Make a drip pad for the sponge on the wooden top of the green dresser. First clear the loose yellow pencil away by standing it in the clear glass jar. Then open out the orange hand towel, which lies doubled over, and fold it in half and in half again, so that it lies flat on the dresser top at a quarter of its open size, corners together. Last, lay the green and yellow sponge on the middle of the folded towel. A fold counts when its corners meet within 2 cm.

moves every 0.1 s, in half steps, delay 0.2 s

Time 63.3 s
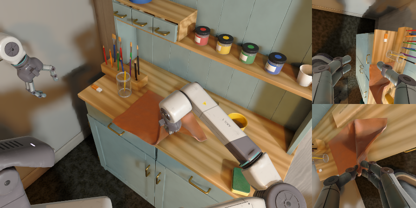C546 R514686402499591542552537423000t500484645i512500646m488499646e581660316 L396666432521594527557465575061t500539645i512462647m488461647e330619338

R442488538493466481500e457470586
R444492538493466481500
R444498538493466481500
R444504538493466481500
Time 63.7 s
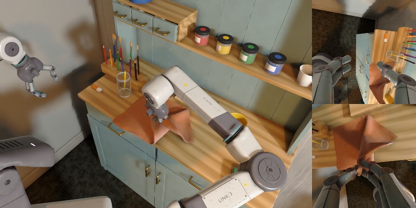C546 R500684412502593536577521440000t500484645i512500646m488499646e571653339 L396666432521594527557465575061t500539645i512462647m488461647e329620338

R442510538493466481500
R442512538493466483500
R441512536493466483500
R446518532493466481500
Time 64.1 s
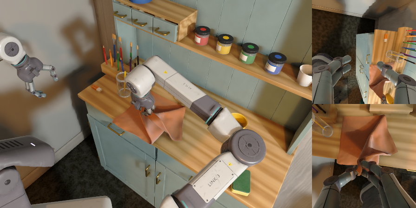C546 R488686420506595530592506461000t500484645i512500646m488498646e560650353 L396666432521594527557465575061t500539645i512462647m488461647e329619338

R448524532493466481500
R452528530493466483500
R453530528493466483500
R454532525493466481500
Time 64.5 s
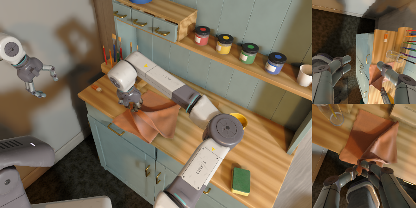C546 R477691428512596527599492486000t500484645i512500646m488498646e548649364 L396666432521594527557465575061t500539645i512462647m488461647e329619338

R454536525493466481500
R461538520493466483500
R464540517493466483500
R469540515493466483500e451504522
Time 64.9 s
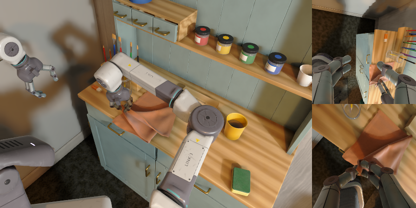C546 R467699434518595524597478512000t500484645i512500646m488498646e536650371 L396666432521594527557465575061t500539645i512462647m488461647e329619338

R472544511493466481500
R474540510493468483500
R480536508494472485500
R485526506496480491500
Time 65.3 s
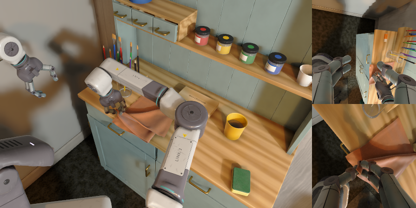C546 R462708437524594524589469534000t500484645i512500646m488498646e529650374 L396666432521594528557465575061t500539645i512462647m488461647e329619338

R490514502498488494500
R496502500
hold
hold
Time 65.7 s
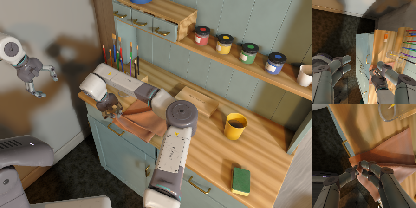C546 R458714439528593525579463549000t500484645i512500646m488498646e523652376 L395666432521594527557465575061t500539645i512462647m488461647e329619338

hold
hold
R501498497
hold
R503498497
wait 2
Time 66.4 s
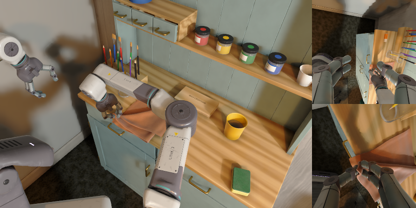C546 R458714439528593525579463549000t500484645i512500646m488498646e523652377 L395666432521594527557465575061t500539645i512462647m488461647e329619338

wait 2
R498500501
R499504503
R498512505
R496516506
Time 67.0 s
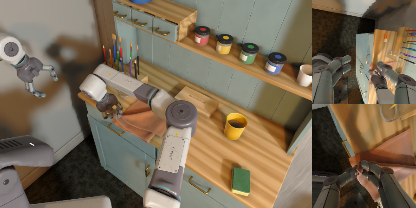C546 R458715439528593525579463549000t500484645i512500646m488498646e523652377 L395666432521594527557465575061t500539645i512462647m488461647e329619338

R496520506
R498520505
R497516503
R498508501
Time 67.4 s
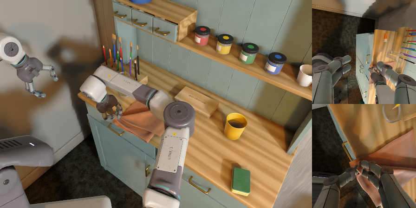C546 R458719441528593525579463549000t500484645i512500646m488498646e522654377 L395666432521594527557465575061t500539645i512462647m488461647e329619338

hold
R502498499
hold
hold
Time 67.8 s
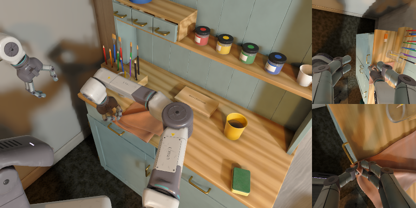C546 R457721442528593525579463549000t500484645i512500646m488498646e521655378 L395666432521594527557465575061t500539645i512462647m488461647e329619338

hold
R499496496i500498499m500498499
R498496494t500502499i500504500m500506500
R495496493t500500501i500513501m500515501
R493496494t500498501i500515501m500517501
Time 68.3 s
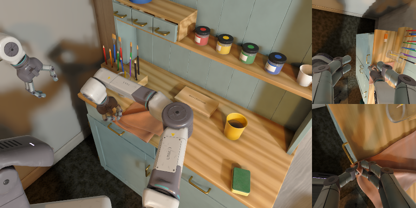C546 R457721441528593525579463549000t500484645i512501646m488499646e521655378 L395666432521594527557465575061t500539645i512462647m488461647e329619338

R491494493i500513501m500514501
R493494492i500507500m500507500
R493496492
R493496494
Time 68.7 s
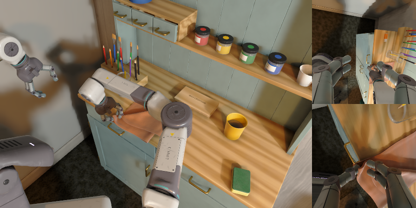C546 R455721441528593525579463549015t500483646i512515647m488515647e520655378 L395666432521594527557465575061t500539645i512462647m488461647e329619338

R493496494
R493496494
hold
hold
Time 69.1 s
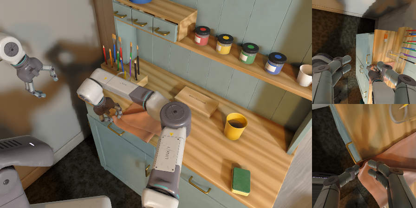C546 R454721440528593525579463549017t500482646i512517646m488516646e519655378 L395666432521594527557465575061t500539645i512462647m488461647e329619338

hold
R499492496t500496500i500504500m500505500
R496484495
R493470494
R493458492
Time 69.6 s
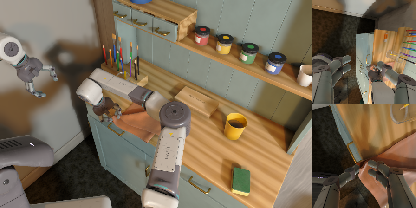C546 R453720439528593525579463549021t500480646i512519646m488518646e519654378 L395666432521594527557465575061t500539645i512462647m488461647e329619338

R495452493t500499500
R496456495
R499466496
R499478498
